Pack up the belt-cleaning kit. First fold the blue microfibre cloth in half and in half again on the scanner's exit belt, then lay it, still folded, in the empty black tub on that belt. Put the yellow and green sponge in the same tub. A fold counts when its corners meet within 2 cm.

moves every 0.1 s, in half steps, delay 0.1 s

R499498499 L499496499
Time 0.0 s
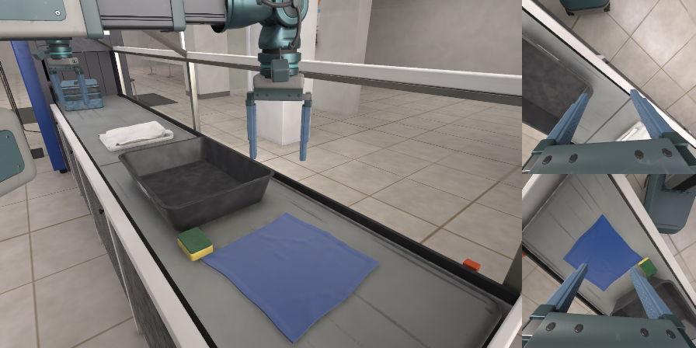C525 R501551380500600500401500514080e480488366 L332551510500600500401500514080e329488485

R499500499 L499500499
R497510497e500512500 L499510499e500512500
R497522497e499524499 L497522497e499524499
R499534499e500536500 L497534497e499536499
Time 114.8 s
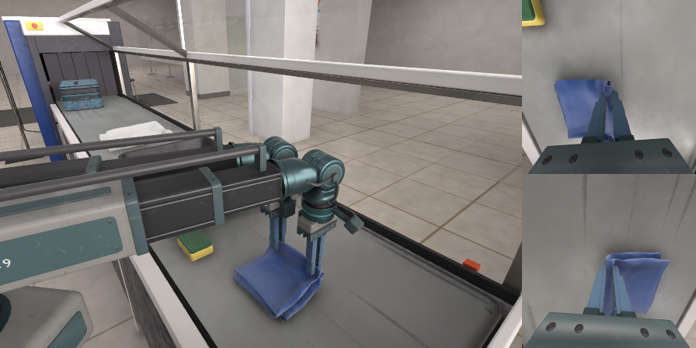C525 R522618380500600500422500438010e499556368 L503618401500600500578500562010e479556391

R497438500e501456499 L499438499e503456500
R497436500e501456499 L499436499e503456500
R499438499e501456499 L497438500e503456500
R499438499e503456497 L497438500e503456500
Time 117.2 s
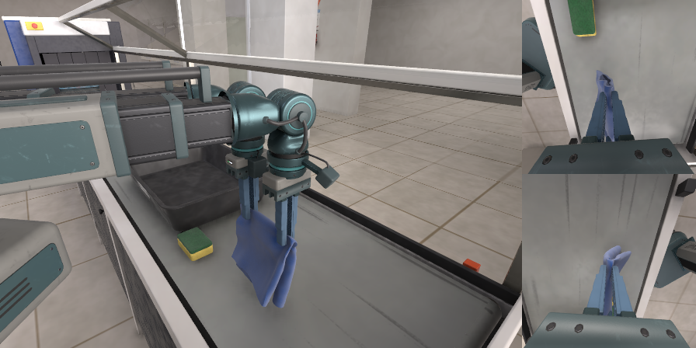C525 R501588364501600500422501438010e477525353 L483588386501600500578499562010e459525377

R431496449 L434496452
R446496460 L447496461
R462496472 L463496474
R480498486 L482498486
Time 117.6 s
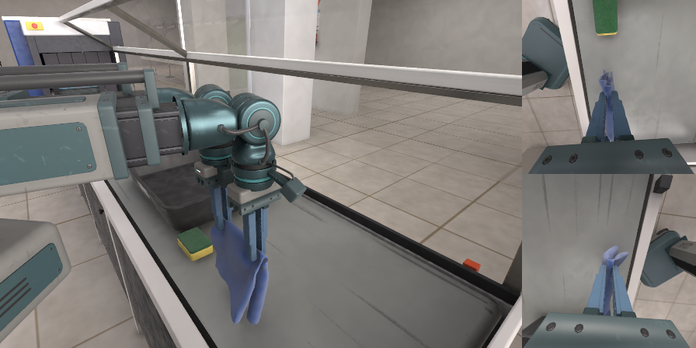C525 R490588356501600500422501438010e467525346 L473588378501600500578499562010e449525371

hold
hold
hold
hold
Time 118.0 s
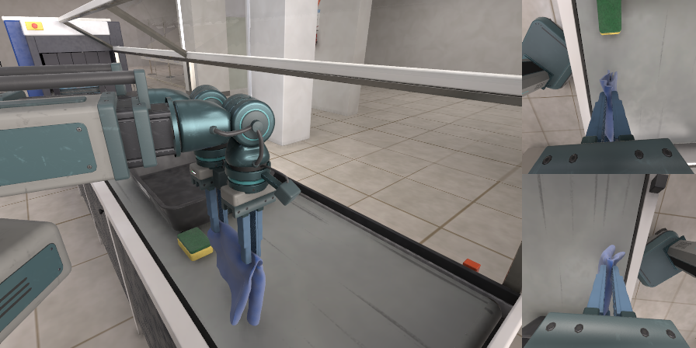C525 R489588355500600500422500438010e465525345 L472588377500600500578500562010e447525369

hold
hold
hold
hold
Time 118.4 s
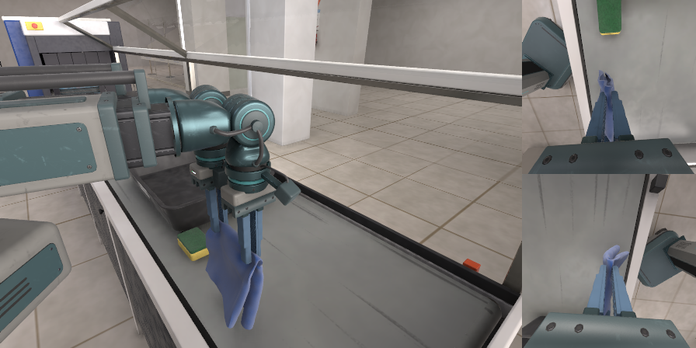C525 R489588355500600500422500438010e465525345 L472588377500600500578500562010e447525369

hold
hold
hold
R499496499500500503500 L497496500499500501500
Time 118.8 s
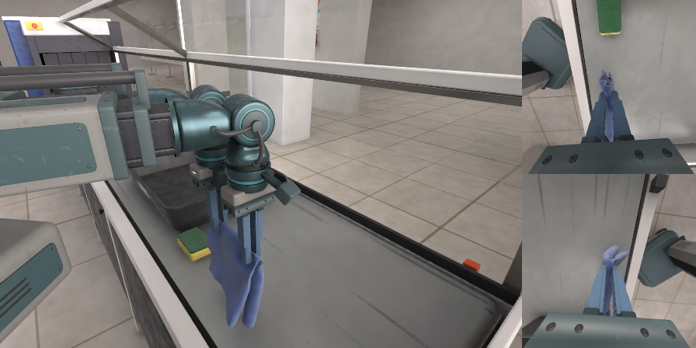C525 R489588355500600500422500438010e465525345 L472588377500600500578500562010e447525369

R497496497492500512500 L496496498492500512500
R495494497484500522500 L495494497484500522500
R496490498478500527500 L496490498478500527500
R495484497478500527500 L495484497478500527500
